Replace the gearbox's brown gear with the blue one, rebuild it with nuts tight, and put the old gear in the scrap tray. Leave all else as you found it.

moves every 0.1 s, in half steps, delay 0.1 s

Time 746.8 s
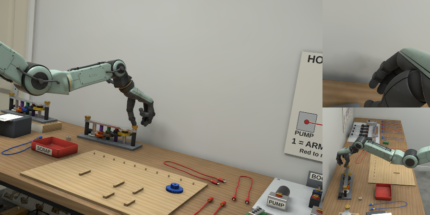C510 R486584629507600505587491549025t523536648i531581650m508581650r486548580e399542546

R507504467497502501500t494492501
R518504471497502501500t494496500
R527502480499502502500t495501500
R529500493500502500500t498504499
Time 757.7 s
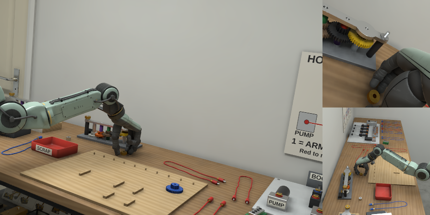C510 R476607597500600500572500569036t519528648i530583650m509583650r486548579e390567522

R496450503500504500500r500500501
R488430514500512500500
R473420528500520500500
R457426545500524500500
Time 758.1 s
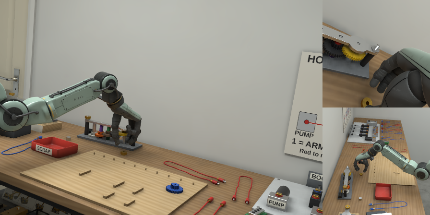C510 R474595599500600501576499564036t519529648i530584650m509583650r486548580e390566524

R445438559497526501500
R438450567497526501500
R435458572500526500500
R434466571500526500500
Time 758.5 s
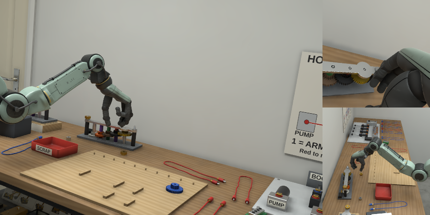C510 R462582612500600500588500548036t519529648i530584650m509583650r486548580e386563534

R433472573499524502500
R432478574499524502500
R432484574500524500500
R430492573498524499500
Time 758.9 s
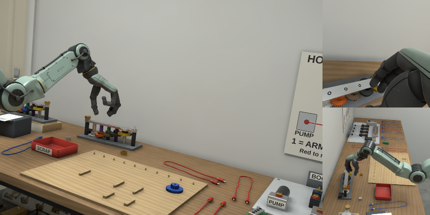C510 R446576628500600501596500530036t519529648i530584650m509583650r486548580e379557547

R431498572498524499500
R439508565500522500500
R451518553500518500500
R471524532500514500500
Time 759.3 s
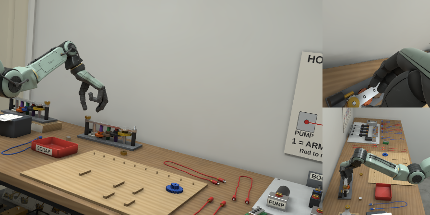C510 R432577643500600500599500512036t519529648i530584650m509583650r486548580e372548559

R488520514502508501500
R495512504
hold
hold
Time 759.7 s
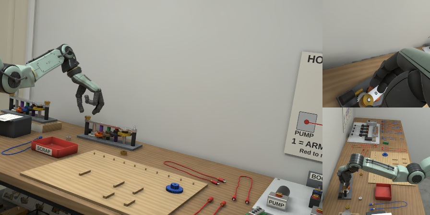C510 R429580647500600500600500507036t519529648i530584650m509583650r486548580e369545563

hold
R500514500
R500528500
R500528500
R500520500
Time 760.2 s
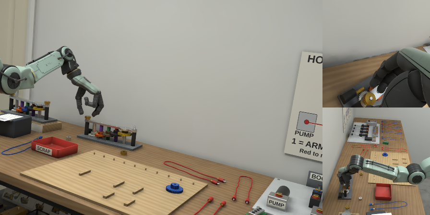C510 R429584647499600500600501507036t519529648i530584650m509583650r486548580e369546562

R500512500
hold
hold
hold
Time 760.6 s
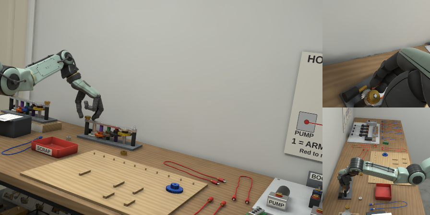C510 R429587647500600500600500507036t519529648i530584650m509583650r486548580e369546561

Rt500503501i500498501m500496500
R500498500499498497500t500504501i500497501m500495500
R500498500499496497500t500505500i500495500m500495500
R498500499500494500500t500506500i500493500m500494500
R500500500500492500500t500506500i500494500m500495500
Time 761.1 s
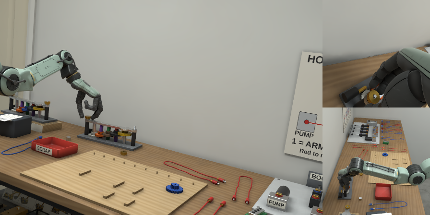C510 R429586647501600500600499508028t519532649i530580650m508579650r486548580e368547561

R501500498500490500500t500505500i500494500m500494500
R499500497500480500500t500501500i500493500m500500499
R500500500500466500500i500494499
R500502500499448502500t500511497i499495498m499494498r500500499
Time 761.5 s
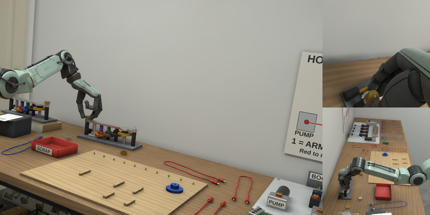C510 R429586646501600500598499518019t520536649i531574651m509575651r486548580e369550559

R499502497499434502500t501521493i498492496m499489496r500500496
R499500497502428501500t502528490i498488495m499486495
R501500498502428501500r500500496
R501498498502434501500t501525491r500500497
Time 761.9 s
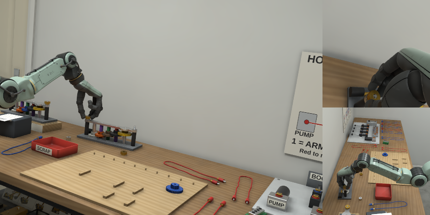C510 R429587647500600499579500561016t521539649i530573650m508574650r486548576e372556552

R503498499502444501500t500525491r500500497
R503500499502466501500r500501497
hold
Rr500501497
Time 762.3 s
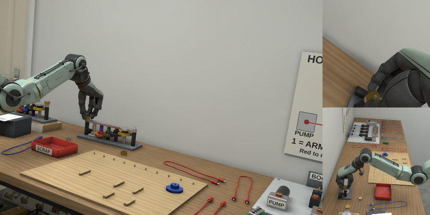C510 R429587646501600500549500587015t521538649i531572650m508573650r486549573e376557548

hold
Rt500521493i498491497m500490496
Rt500508498i499496499m500496499r500500501
Rt500499500i500501500m499500500
Rm500501500
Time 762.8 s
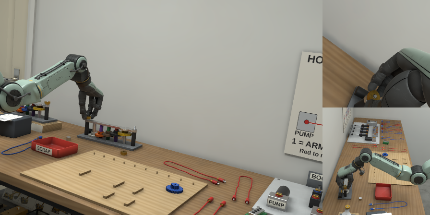C510 R429586646500600500549499587017t521537649i531573650m508574650r486550570e377557548

Ri500501500
Rt500500499m500501500
Rt500498500i500502500m500503500
Rt499495500i500507500m500506500r500499503
Rt498494500r500499505
Rt498497500i500504500r500499506
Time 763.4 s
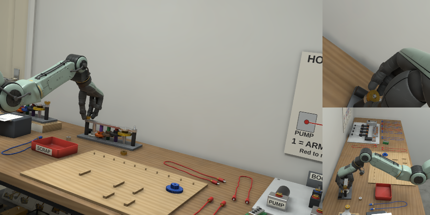C510 R430587646500600500549499587024t521534649i531577650m508578650r486549572e377557548

R502498501t499500500r500500505
R515496506
R533494511r500500502
R533496518
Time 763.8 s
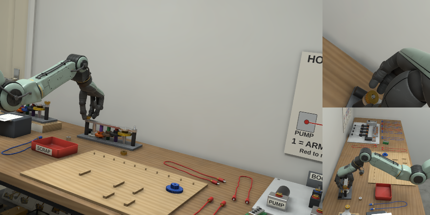C510 R431586647500600500549500587031t520531649i531581650m508581650r486549578e378556548

R526498523500500500500
R515498527t501506499
R504498530t502507499
R491498529t503508499
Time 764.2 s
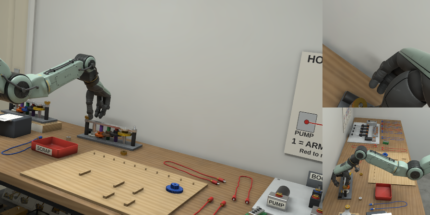C510 R437586651500600500549500587035t517527649i531581650m508581650r486548579e382550552

R481498526t505506499
R474500518
R468500508
R471500495t501497501
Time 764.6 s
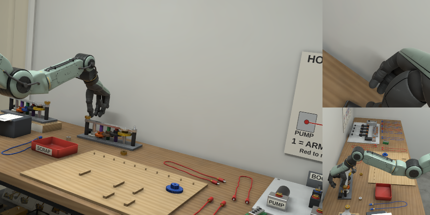C510 R434585656500600500548500588026t520536648i531581650m508581650r486548579e381547555

R476502485t500496501
R486502476t499493502
R493502471t498491502
R505502471t496490502
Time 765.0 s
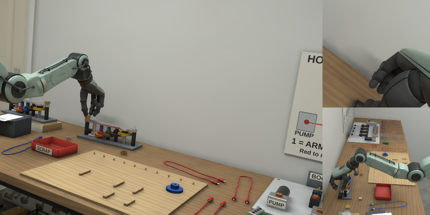C510 R429585654501600501549499587024t523538648i531581650m508581650r486548579e378552553

R517504473t494490501
R528504479t493492501
R536502488t492496500
R535500503t493502499
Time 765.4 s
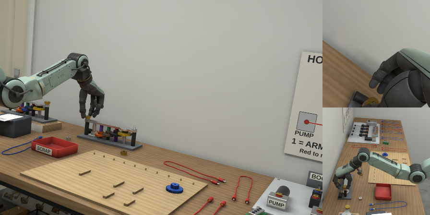C510 R431585649500600500549500587037t523525650i531581650m508581650r486548579e378554550

R525498516t496505499
R513498523t499505499
R503498527t501505500
R495500527t502505500
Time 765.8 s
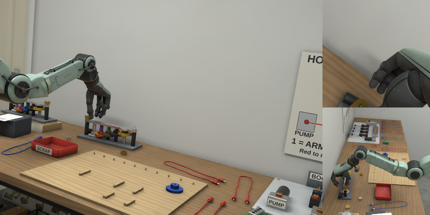C510 R437585651500600500549500587035t515527649i531581650m508581650r486548579e382550552

R485500524t505505500
R475502516t506503500
R468500508t508502500
R468500496t509498501
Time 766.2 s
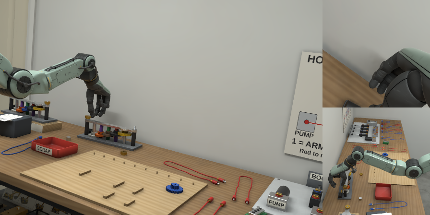C510 R435585656500600500548500588027t513535648i531581650m508581650r486548579e381547555

R472502485t506495501
R481504476t504493501
R493504471t502490502
R505504471t499491502
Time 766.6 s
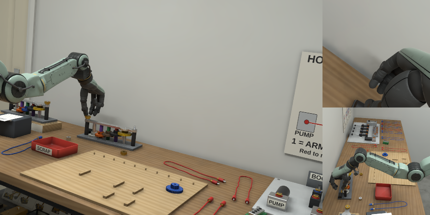C510 R429585654501600500548499588025t524537648i531581650m508581650r486548579e378551553

R517502473t496491501
R525502479t494493501
R531502490t492497500
R533500502t492502500
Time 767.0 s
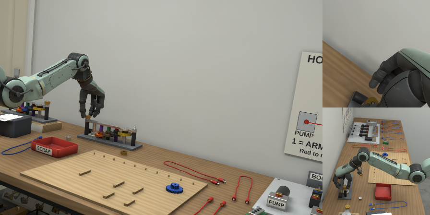C510 R431585649500600500549500587036t526526649i531581650m508581650r486548579e378554550

R529498514t493506499
R517498523t496509499
R505498528t500509499
R495500527t502507499
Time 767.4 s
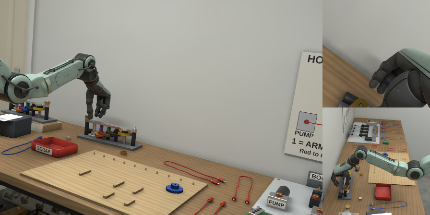C510 R437585651500600500549500587035t515527649i531581650m508581650r486548579e382550552

R485498524t504506499
R475500516t504503499
R470500509t505501500
R471500495t506498501
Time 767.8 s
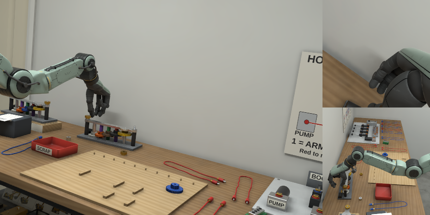C510 R435585656500600500548500587026t515536647i531581650m508581650r486548579e381547555

R476502485t503496501
R483502477t502493502
R493500471t500490502
R506502469t497490502
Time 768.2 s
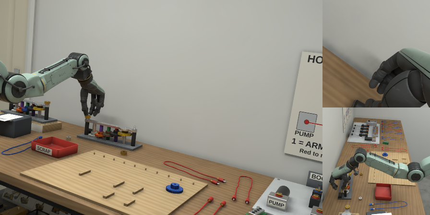C510 R429585654501600501548499587023t523539647i531581650m508581650r486548579e378551553

R517502473t495490502
R527502480t493492501
R534502489t492496500
R534500500500502500500t492502499
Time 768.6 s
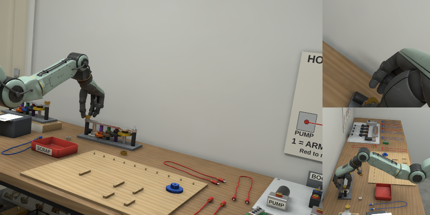C510 R431585649500600500549500587036t524525650i531581650m508581650r486548579e378554550

R526498514t494506499
R516498525t498507499
R505498528t501507499
R495500527t503506499
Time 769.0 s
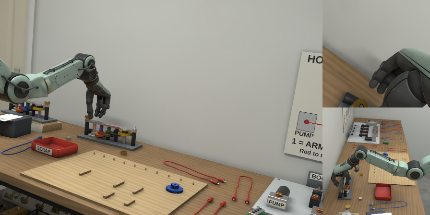C510 R437585651500600500549500587035t514527649i531581650m508581650r486548579e382550552

R485498524t504505500
R476500514t505502500
R468500508t507501501
R468500496t508497501
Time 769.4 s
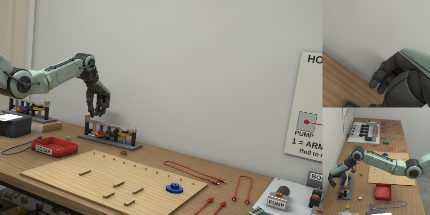C510 R435585656500600500549500587026t514536648i531581650m508581650r486548579e381547555

R472502485t506495501
R484502475t503493501
R493502471t501491502
R505500471t497494501
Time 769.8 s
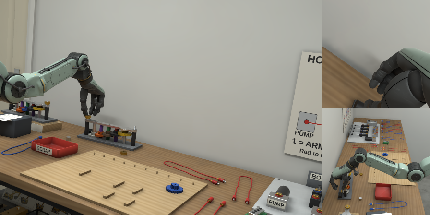C510 R429585654500600500549499587026t524536648i531581650m508581650r486548579e377552553

R514502474t495494501
R514502483t493495501
Rt492498500
Rt493502500
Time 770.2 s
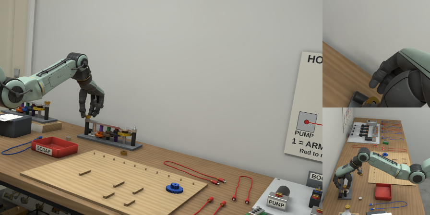C510 R430585649500600500549500587035t523527650i531581650m508581650r486548579e378555550

R504500500t495504499
Rt496505499
R514498499t498507499
R526498498t498508498
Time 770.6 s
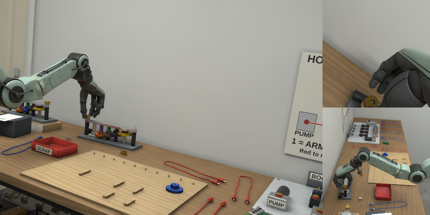C510 R430585649500600500550500587036t518526650i531581650m508581650r486548579e378555550

R528496506t500508498
R525496516t501509498
R519498524t503508499
R507498529t504507499
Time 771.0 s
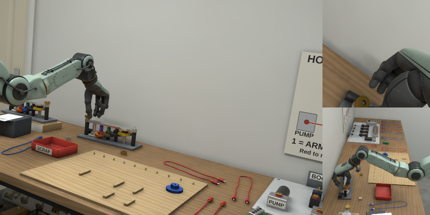C510 R436585650500600500549500587032t515530648i531581650m508581650r486548579e381551551

R494500528t504504500
R485498524t504501500
R479498514t502497501
R474498506t501495501
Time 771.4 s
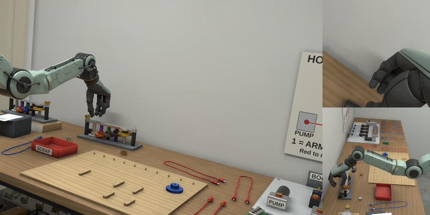C510 R435585656500600500549500587025t519537648i531581650m508581650r486548579e381547555

R475500495t500495501
R476502485t500494501
R484502475t499492502
R492500468t498489502
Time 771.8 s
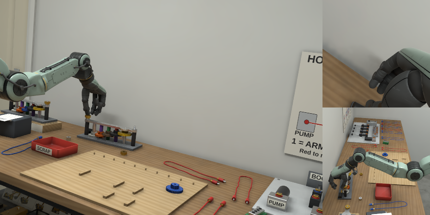C510 R430585656500600501549499587023t521539647i531581650m508581650r486548579e378550554

R506500469t496489502
R517502473t494491501
R527504480t493494500
R533502491
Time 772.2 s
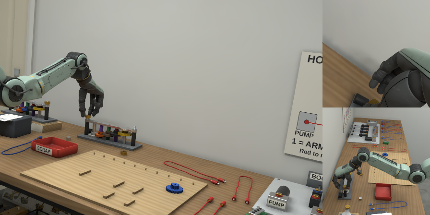C510 R429584650500600500549499587035t523527650i531581650m508581650r486548579e377554550

R531498506t496503499
R524498515t499505499
R514498521t500506500
R506498526t502507500
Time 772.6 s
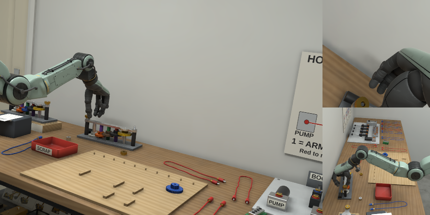C510 R436585650500600500549500587037t515525649i531581650m508581650r486548579e381551551

R495500527t504507500
R485500524t505505500
R475500516t506503500
R467500510t507501500
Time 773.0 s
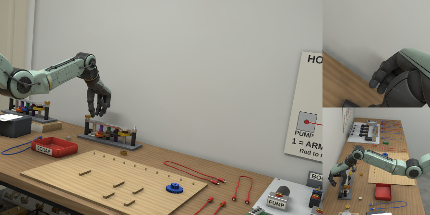C510 R436584655500600500549500587029t514533648i531581650m508581650r486548579e382547555

R468500496t507498500
R475502484t504496500
R485502478t502494501
R493500471t500491502
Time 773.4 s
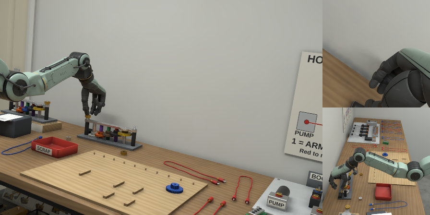C510 R430584655500600500549499587023t523539647i531581650m508581650r486548579e378550554

R505500471t497493501
R516502475t495494501
R526502482t493496501
R532500492t492499500
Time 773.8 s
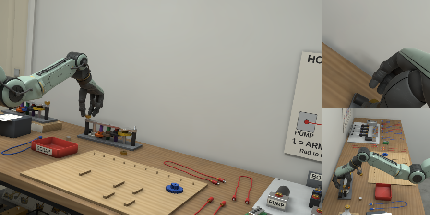C510 R429584650500600500549499587032t525529649i531581650m508581650r486548579e378554550

R532500504t492503499
R528498515t495506499
R519498524t498508499
R507498529t501508499
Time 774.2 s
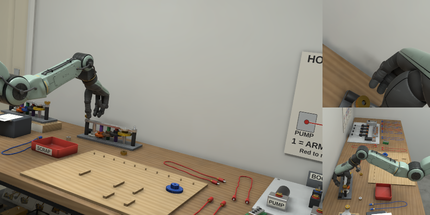C510 R436585650500600500549500587036t516526649i531581650m508581650r486548579e381551551

R495500527t503506499
R485498524t504504499
R476500514t504502500
R471500507t505499500
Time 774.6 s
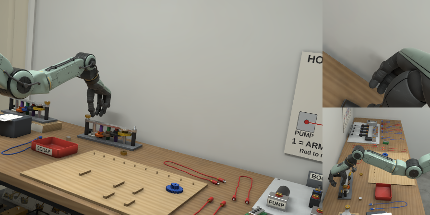C510 R436584655500600500549500587027t515535648i531581650m508581650r486548579e382546555

R470500497500502500500t505497501
R474502486t504495501
R481502476t502493502
R490504469t501491502
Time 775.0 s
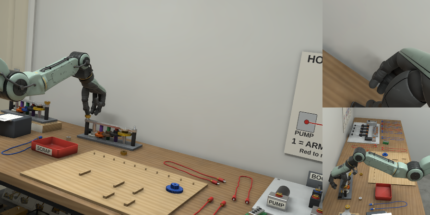C510 R430584655500600500550499587023t521538647i531581650m508581650r486548579e378550554

R500504463t498494501
R507504458
R508502473t497499500
R503500490t498502500
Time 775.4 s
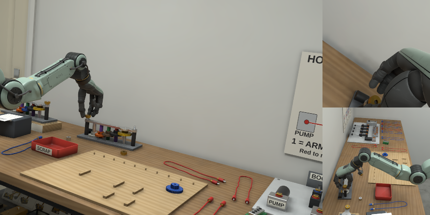C510 R429585648500600500550499587032t521529649i531581650m508581650r486548579e377556549

hold
hold
Rt500502500i500498500m500498500
R500500500500498500500t500505500i500495500m500495500
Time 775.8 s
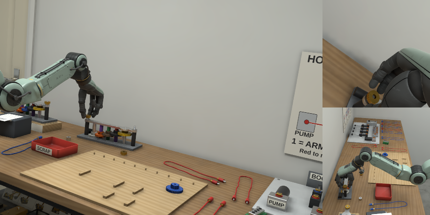C510 R429585646500600500550500587031t520531649i531581650m508581650r486548579e377557548

R500500500500496500500t500506500i500495500m500494500
R502500501500494500500t500505500i500495500m500494500
R502498501500492500500t500505500i500495500m500494500
R500498500500488500500t500500499i500494500m500494500
